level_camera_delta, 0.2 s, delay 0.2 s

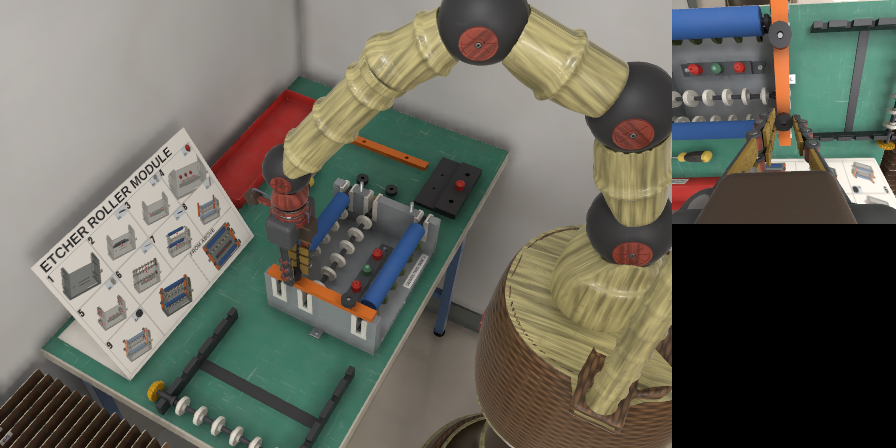R -76 1094 812, 0 100 0, -48 0 -88, 27. Base. Camera 1232, 0 76 65, 100 0 0

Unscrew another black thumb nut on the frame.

R499501499500501500515 B500500500
